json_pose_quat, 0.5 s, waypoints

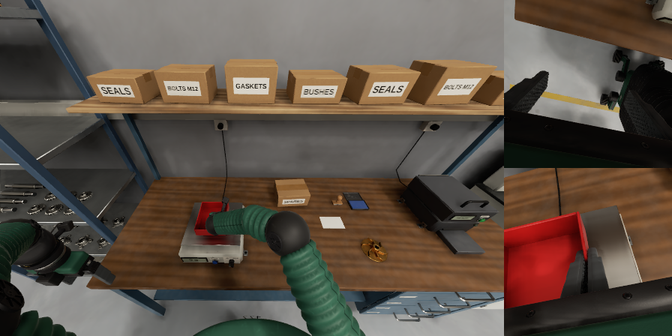R 616 127 165, 66 -1 -75, -1 -100 0, 4. L 294 500 295, 0 0 -100, 0 -100 0, 110. Base. Head 0 40. Camera 120 4 892, 76 0 -65, 0 -100 0
{"right": {"position": [0.616, 0.127, 0.165], "rotation": [0.003, 0.935, -0.003, 0.354], "gripper": 0.004}, "left": {"position": [0.294, 0.500, 0.295], "rotation": [0.000, 1.000, 0.000, -0.001], "gripper": 0.110}, "base": [0.000, 0.000, 0.000], "head": [-0.002, 0.700]}

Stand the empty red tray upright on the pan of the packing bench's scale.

{"right": {"position": [0.620, 0.133, 0.135], "rotation": [-0.001, 0.933, -0.003, 0.359], "gripper": 0.000}, "left": {"position": [0.294, 0.500, 0.296]}, "head": [-0.003, 0.700]}
